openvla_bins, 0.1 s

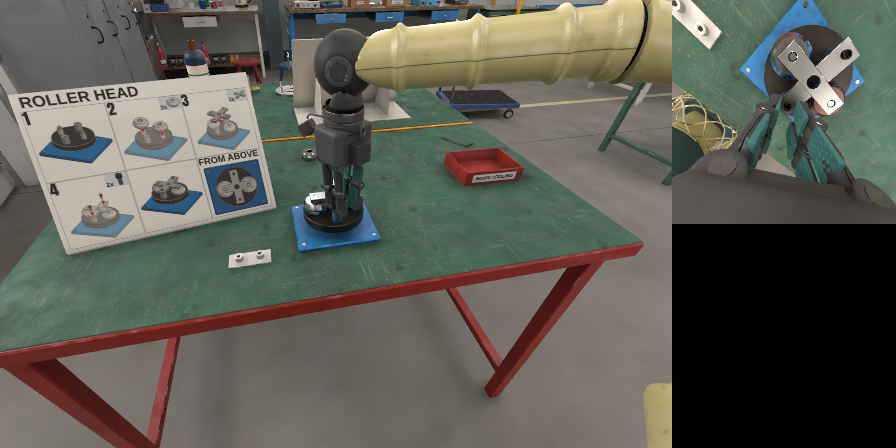R 12 -45 587, 0 77 64, 74 -43 51, 19. Camera 1263, 0 -77 -64

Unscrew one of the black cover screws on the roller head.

127 129 128 128 134 133 43
